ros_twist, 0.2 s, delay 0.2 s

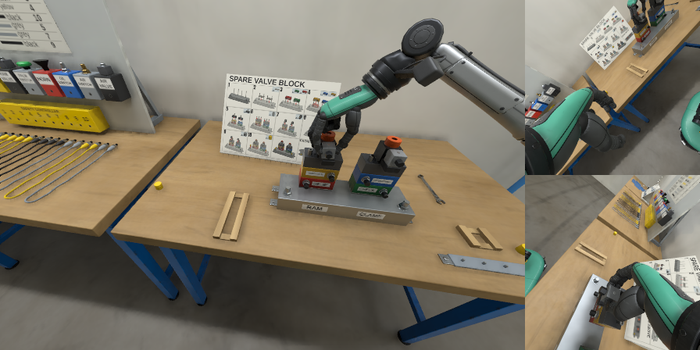R 528 -212 203, -7 -3 -100, 34 94 -5, 22, tips 14 32 123, 23 68 125, 6 69 125, -10 43 56, -22 42 51. L 269 330 302, -1 0 -100, -86 50 1, 55, tips 15 -12 124, 24 -81 125, 6 -82 126, -9 -40 66, -22 -39 59. Base. Camera 184 -10 429, 76 -10 -65, -11 -99 2

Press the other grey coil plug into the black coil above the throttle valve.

right_twist: {linear: {x: -0.001, y: -0.001, z: -0.008}, angular: {x: 0.00, y: 0.00, z: 0.00}}
right_gripper: {position: 0.007}
right_thumb: {thumb_x: 0.000, thumb_y: 0.000, thumb_z: 0.000}
right_index: {index_x: 0.000, index_y: 0.000, index_z: 0.000}
right_middle: {middle_x: 0.000, middle_y: 0.000, middle_z: 0.000}
right_ring: {ring_x: 0.000, ring_y: 0.000, ring_z: 0.000}
right_little: {little_x: 0.000, little_y: 0.000, little_z: 0.000}
left_twist: {linear: {x: 0.000, y: 0.000, z: 0.000}, angular: {x: 0.00, y: 0.00, z: 0.00}}
left_gripper: {position: 0.055}
left_thumb: {thumb_x: 0.000, thumb_y: 0.000, thumb_z: 0.000}
left_index: {index_x: 0.000, index_y: 0.000, index_z: 0.000}
left_middle: {middle_x: 0.000, middle_y: 0.000, middle_z: 0.000}
left_ring: {ring_x: 0.000, ring_y: 0.000, ring_z: 0.000}
left_little: {little_x: 0.000, little_y: 0.000, little_z: 0.000}
cmd_vel: {linear: {x: 0.000, y: 0.000}, angular: {z: 0.00}}
